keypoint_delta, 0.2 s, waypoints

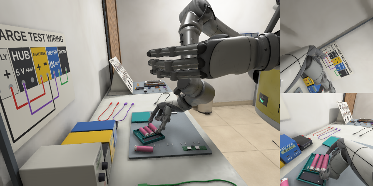R 41 327 610, -57 79 -23, -36 1 93, 40, tips 12 12 134, 17 89 135, 7 48 68, -11 47 60. L 72 17 366, -66 -2 75, 75 -16 65, 104, tips 9 10 133, 25 -112 135, 6 -113 135, -11 -113 131. Base. Camera 364, -2 28 96, 100 6 0

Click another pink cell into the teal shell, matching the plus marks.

R500495501502500495498500504t500500500i500501500m500500500r500500500 L500500500500500500500500500 B500500500
